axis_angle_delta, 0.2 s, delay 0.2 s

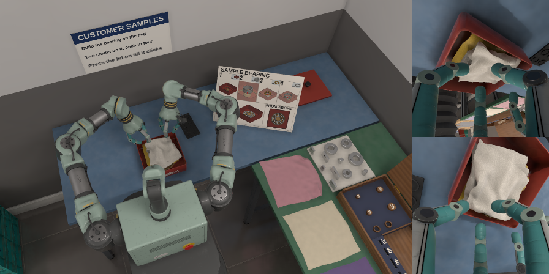R 519 -151 125, -26 24 -94, 5 97 23, 38, tips 0 -27 147, 23 14 147, -24 14 147. L 517 -34 125, -25 -31 -92, 88 -46 -8, 38, tips 0 27 147, 23 -13 147, -23 -13 147. Base. Camera -429 11 1560, 50 -19 -84, -34 -94 1

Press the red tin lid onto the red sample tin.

right position: 0.3 -0.3 1.2; gripper: 3.9; thumb: 0.0 0.0 0.0; index: 0.0 0.0 0.0; middle: -0.1 -0.1 0.0
left position: 0.3 0.4 1.1; gripper: 3.8; thumb: 0.0 0.0 0.0; index: 0.0 0.0 0.0; middle: 0.0 0.0 0.0
base: 0.0 0.0 0.0
